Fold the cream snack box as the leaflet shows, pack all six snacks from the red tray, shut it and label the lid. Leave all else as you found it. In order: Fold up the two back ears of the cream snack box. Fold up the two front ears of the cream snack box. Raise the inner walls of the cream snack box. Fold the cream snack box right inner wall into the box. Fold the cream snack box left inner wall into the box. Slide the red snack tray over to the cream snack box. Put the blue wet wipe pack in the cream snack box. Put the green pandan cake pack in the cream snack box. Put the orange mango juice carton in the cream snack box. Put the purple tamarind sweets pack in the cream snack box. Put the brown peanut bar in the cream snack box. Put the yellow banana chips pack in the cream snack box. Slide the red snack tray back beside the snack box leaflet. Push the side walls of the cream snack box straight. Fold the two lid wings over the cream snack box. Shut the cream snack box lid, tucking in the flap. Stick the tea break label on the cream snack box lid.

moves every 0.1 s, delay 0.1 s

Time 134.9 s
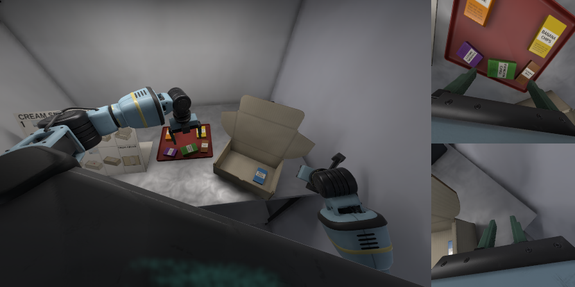C550 R595632316530581550586500449030e593617219 L468629364501600500594500534109e407567318 E518550

hold
L500500500500500500500
hold
L500500500500500500485
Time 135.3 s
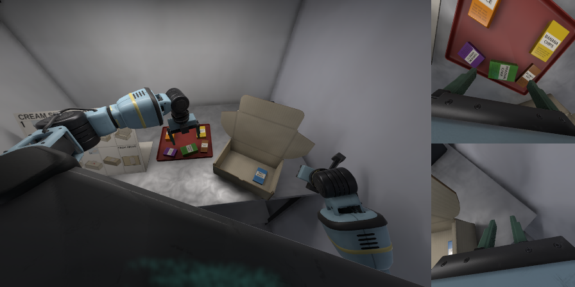C550 R595632316530581550586500449030e593617219 L468629365500600500594500535109e407567318 E518550

L502512500500498500500
L503528499500496500500
L502534499500496501500
L501529500
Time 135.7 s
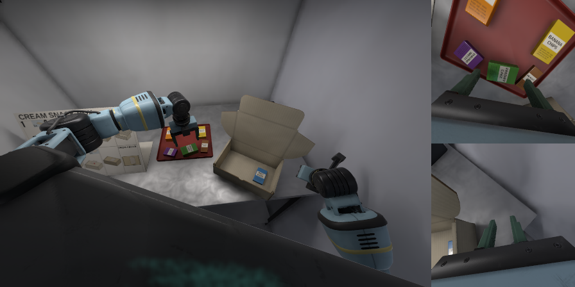C550 R595632316530581550586500449030e593617219 L469637364500600500592500538094e409571318 E518550

L501524500
L500522499e503506499
L499515500
hold
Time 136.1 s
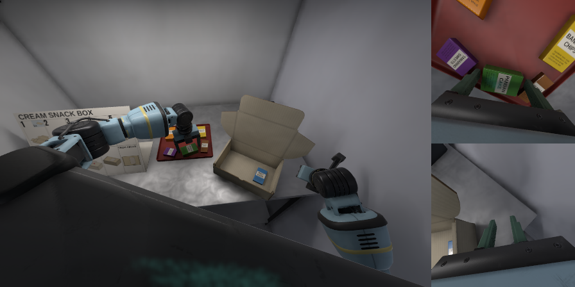C550 R595632316530581550586500449030e592617219 L469647364499600500592501539094e411574317 E518550

hold
L500500500500500499480
hold
hold
